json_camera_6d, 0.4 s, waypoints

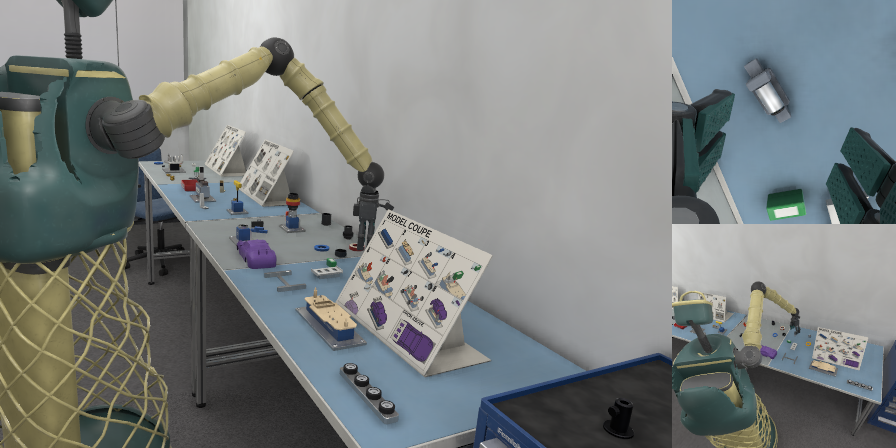R 100 64 1849, -6 96 26, -10 26 -96, 82. Base. Camera 1472, 6 -96 -26
{"arm": {"position": [0.100, 0.064, 1.849], "rotation": [0.993, 0.083, -0.080, -0.099, 0.257, -0.961], "gripper": 0.082}, "base": [0.000, 0.000, 0.000]}

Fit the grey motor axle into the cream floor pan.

{"arm": {"position": [0.105, 0.065, 1.868], "rotation": [0.863, 0.184, -0.471, -0.502, 0.199, -0.842], "gripper": 0.083}, "base": [0.000, 0.000, 0.000]}
